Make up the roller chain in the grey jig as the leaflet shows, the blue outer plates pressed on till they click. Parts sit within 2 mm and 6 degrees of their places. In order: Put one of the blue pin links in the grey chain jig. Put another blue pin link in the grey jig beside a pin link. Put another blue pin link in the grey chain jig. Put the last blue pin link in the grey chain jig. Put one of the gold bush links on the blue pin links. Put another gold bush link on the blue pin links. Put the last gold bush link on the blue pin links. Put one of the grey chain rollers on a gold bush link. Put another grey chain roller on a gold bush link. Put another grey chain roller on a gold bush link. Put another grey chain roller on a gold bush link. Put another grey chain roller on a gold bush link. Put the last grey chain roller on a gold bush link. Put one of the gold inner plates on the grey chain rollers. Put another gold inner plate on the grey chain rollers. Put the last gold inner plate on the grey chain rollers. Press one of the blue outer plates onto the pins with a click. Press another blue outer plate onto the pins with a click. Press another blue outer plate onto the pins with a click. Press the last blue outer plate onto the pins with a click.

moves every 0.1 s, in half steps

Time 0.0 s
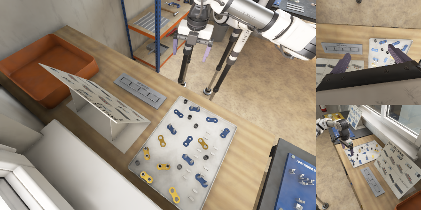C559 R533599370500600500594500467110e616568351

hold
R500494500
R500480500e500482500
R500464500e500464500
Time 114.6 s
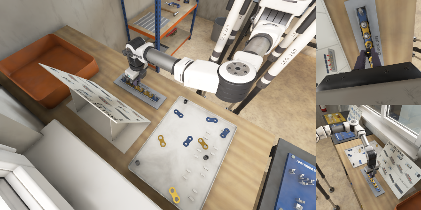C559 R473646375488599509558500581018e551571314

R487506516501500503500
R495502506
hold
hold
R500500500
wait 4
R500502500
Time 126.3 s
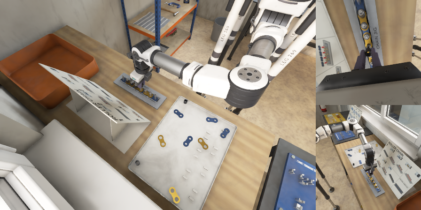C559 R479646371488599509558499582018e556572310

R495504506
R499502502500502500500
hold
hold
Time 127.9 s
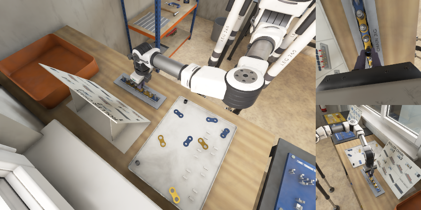C559 R479650372487599509558500581018e555573311

R496504503
R495502504
R496502503496500494500
R497504501491500487500
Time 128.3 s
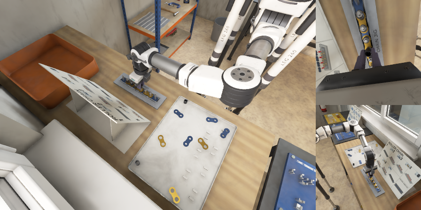C559 R479650372490599507558500581018e554573312

R499506502488500483500
R499508502489500486500
R499510502492500489500
R500512500
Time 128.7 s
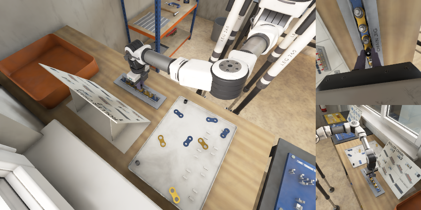C559 R479652372500600500558500581018e547572317

R500514500
R500514500
R500512500
R500510500
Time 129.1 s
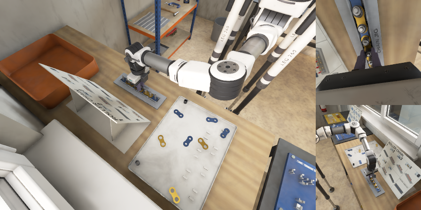C559 R479654372500600500558500581018e547573317

R500508500
R500506500
R500504500
hold
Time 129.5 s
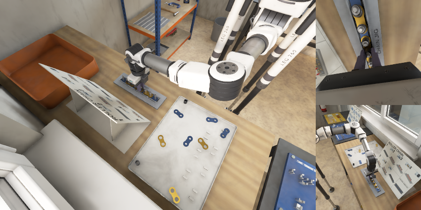C559 R479656372500600500558500581018e546574317

hold
R500500500500500500515
R500500500500500500510
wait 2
R500498500
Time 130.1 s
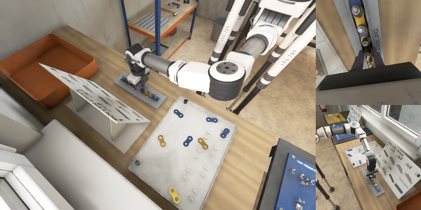C559 R479656372500600500558500581028e546574317

R500482500
R503462499
R524446492
R552444486500500500503
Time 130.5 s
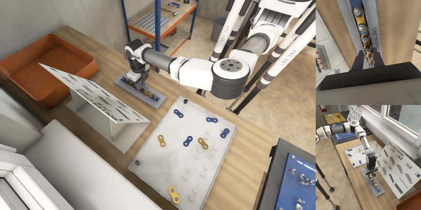C559 R480649372500600500558500581028e548570316

R577462476
R593486471
R600500470e583492452
R603502469e588498455
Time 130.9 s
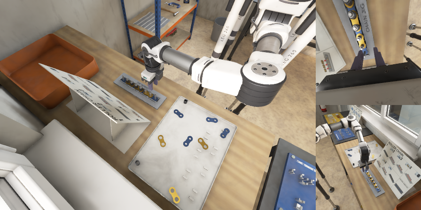C559 R498644366499600500558500581031e563565306

R603502469e589492462
R603502469e593488467
R603502469
R603502469
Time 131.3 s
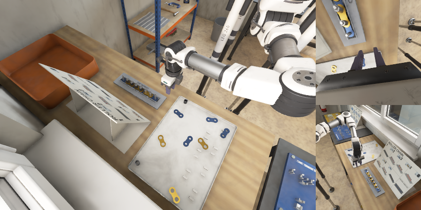C559 R520644360499600500558500581031e583563299

R598508471
R585516474
R554524482
R522528493
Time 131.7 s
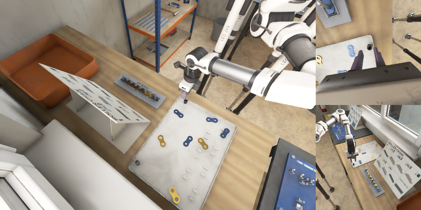C559 R536647355499600500558500581031e601562296

R504522500
hold
R500502500
hold
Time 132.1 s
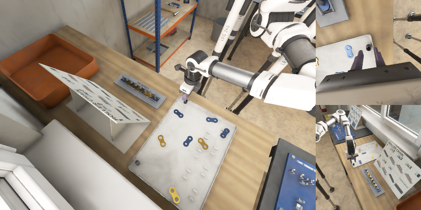C559 R537650355500600500558500581031e600564296

hold
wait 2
R501508498
R504518497
R504526497
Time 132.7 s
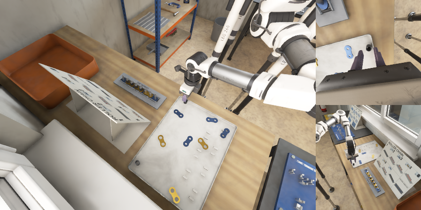C559 R537652355500600500558500581031e601565296

R503530499
R501526498
R501520498
R500512500
